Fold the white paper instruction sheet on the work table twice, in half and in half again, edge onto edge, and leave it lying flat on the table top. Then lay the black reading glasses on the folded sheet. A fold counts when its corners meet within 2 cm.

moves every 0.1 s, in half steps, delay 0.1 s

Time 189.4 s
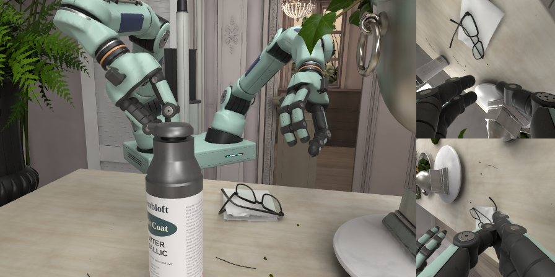C512 R487532406563576487425564516000t500521673i515521691m485523691e460476502 L554538424480571433573557538032t500528676i515474678m485474679e571482559

hold
hold
hold
hold
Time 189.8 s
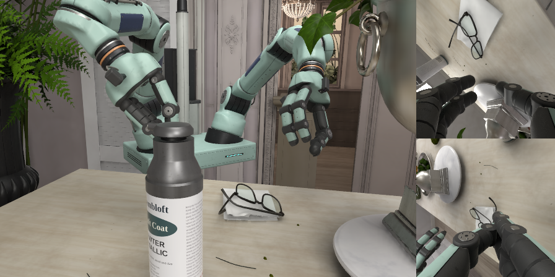C512 R487532406563576486425564516000t500521673i515521691m485523691e460476502 L554539424480571433573556538032t500528676i515474678m485474679e571482559

hold
hold
hold
hold
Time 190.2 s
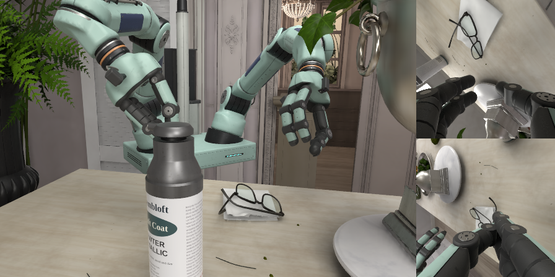C512 R487532406563576486425564516000t500521673i515521691m485523691e460476502 L554539424480571433573556538032t500528676i515474678m485474679e571482559

hold
hold
hold
hold
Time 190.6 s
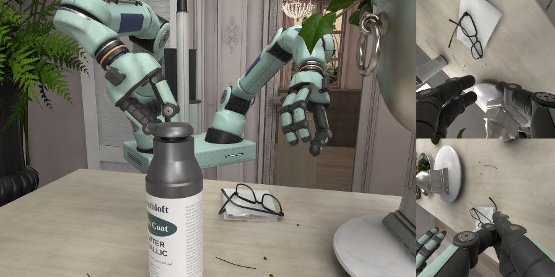C512 R487532406563576486425564516000t500521673i515521691m485523691e460476502 L554539424480572433573556538032t500528676i515474678m485474679e571482559

done
